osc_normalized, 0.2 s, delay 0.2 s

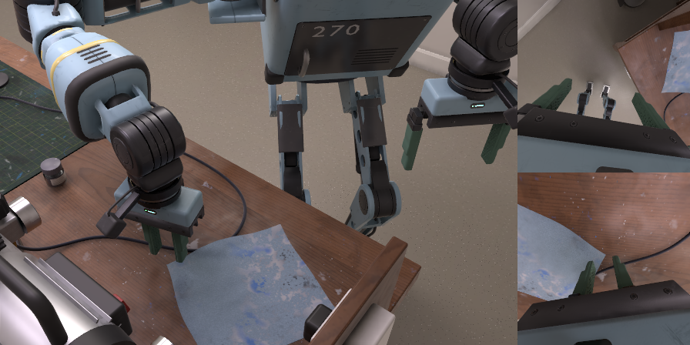R 519 -387 797, 0 0 -100, -45 -89 0, 32. L 498 27 922, 0 0 -100, 0 -100 0, 110. Camera 1017 -307 1406, -73 8 -68, 11 99 0

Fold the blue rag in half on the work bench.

[0.001, -0.003, -0.029, 0.000, 0.000, 0.000, 0.41, 0.000, 0.000, 0.000, 0.000, 0.000, 0.000, -1.00]
